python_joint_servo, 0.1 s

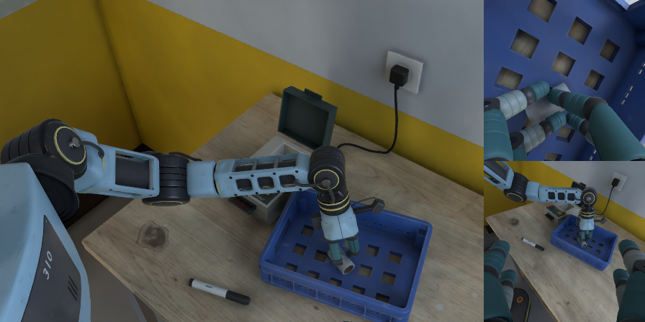R joints 35 44 -21 123 104 -74 48, 405 -53 366, 2 89 -45, 99 4 14, 112, tips 19 -66 131, 19 66 131, -19 66 131, -19 -66 131. L joints 26 29 -15 80 -134 88 -80, 540 275 51, 16 -25 -95, -1 -97 25, 0, tips 9 -11 127, 19 -23 126, -19 -6 123, -19 9 125. Torso joints 836. Camera 390 -312 963, -4 70 -72, 99 -4 -9
right.servo_j([0.614, 0.760, -0.368, 2.143, 1.810, -1.297, 0.844])
right.gripper.move(0.112)
right.move_thumb(0.019, -0.066, 0.131)
right.move_index(0.019, 0.066, 0.131)
right.move_middle(-0.019, 0.066, 0.131)
right.move_ring(-0.019, -0.066, 0.131)
left.servo_j([0.446, 0.501, -0.270, 1.401, -2.345, 1.529, -1.391])
left.gripper.move(0.000)
left.move_thumb(0.009, -0.011, 0.127)
left.move_index(0.019, -0.023, 0.126)
left.move_middle(-0.019, -0.006, 0.123)
left.move_ring(-0.019, 0.009, 0.125)
torso.move(0.836)

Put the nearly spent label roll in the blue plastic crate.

left.servo_j([0.444, 0.498, -0.271, 1.394, -2.343, 1.526, -1.393])
left.gripper.move(0.005)
left.move_thumb(0.003, 0.003, 0.131)
left.move_index(0.019, -0.018, 0.106)
left.move_middle(-0.019, -0.013, 0.106)
left.move_ring(-0.019, 0.013, 0.108)
